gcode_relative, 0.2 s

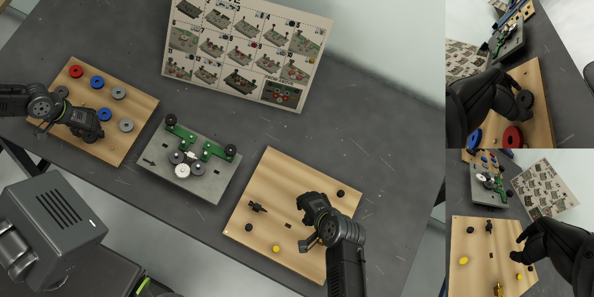R 449 -362 147, 0 0 -100, 71 70 -1, 11, tips 13 23 104, 13 56 106, 5 36 63, -8 34 55, -18 33 50. L 414 230 14, 1 -2 -100, -43 90 -2, 31, tips 12 -9 104, 12 -69 105, 5 -37 62, -8 -33 56, -18 -33 50. Base. Camera 34 -251 1396, 35 10 -93, 46 -89 8

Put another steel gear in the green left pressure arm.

T1 G91 G1 X0.0 Y0.0 Z0.0 A0.0 B0.0 C0.0 S10.6
T2 G91 G1 X0.0 Y0.0 Z0.0 A0.0 B0.0 C0.0 S21.4
T2 M100 (thumb) 0.1 -4.6 0.0
T2 M100 (index) 0.0 4.1 0.0
